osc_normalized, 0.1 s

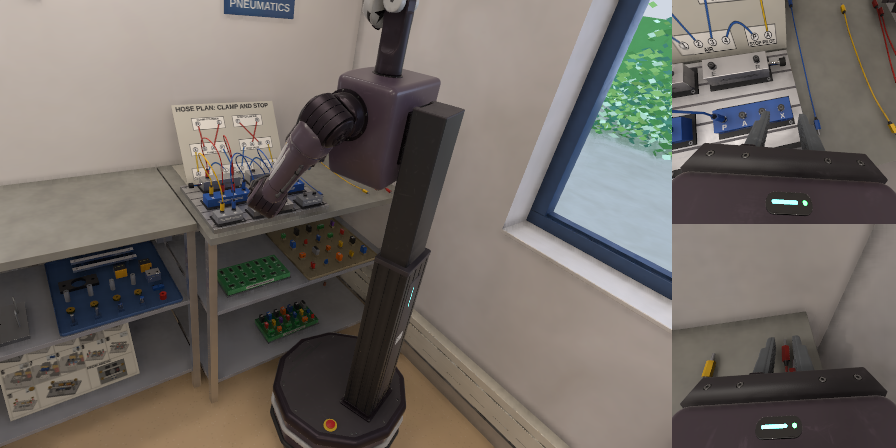R 599 -665 876, 75 -33 -58, -41 -91 -1, 24. L 407 -162 974, 49 -36 -79, -59 -81 0, 40. Base. Camera -458 1032 1612, 43 -75 -51, -82 -56 14

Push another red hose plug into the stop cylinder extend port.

[0.001, 0.004, -0.017, 0.000, 0.000, 0.000, 0.52, 0.026, -0.024, -0.008, 0.016, 0.017, -0.081, 0.27, 0.000, 0.000, 0.000]
